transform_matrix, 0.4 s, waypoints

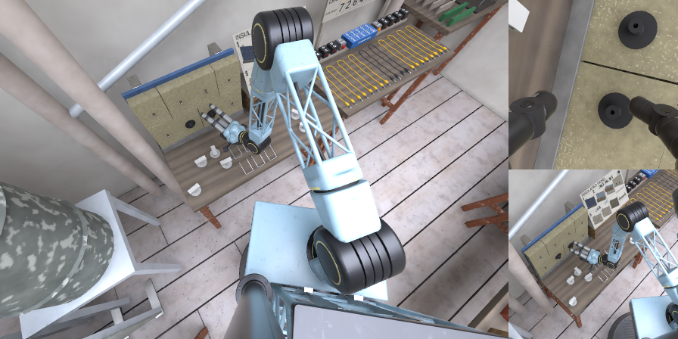R 609 480 120, 44 79 -42, 15 40 91, 69, tips 0 -47 176, 30 125 157, 0 45 178, -30 124 157. Base. Camera 0 212 1015, 41 6 -91, 14 -99 0
matrix: -0.883 0.152 0.444 0.609 0.466 0.395 0.792 0.480 -0.055 0.906 -0.420 0.120; gripper: 0.069; thumb: 0.000 -0.047 0.176; index: 0.030 0.125 0.157; middle: 0.000 0.045 0.178; ring: -0.030 0.124 0.157
base: 0.000 0.000 0.000

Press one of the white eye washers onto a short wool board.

matrix: -0.869 0.454 0.198 0.577 0.462 0.601 0.652 0.484 0.177 0.658 -0.732 0.119; gripper: 0.070; thumb: 0.000 -0.048 0.176; index: 0.030 0.124 0.157; middle: 0.000 0.046 0.178
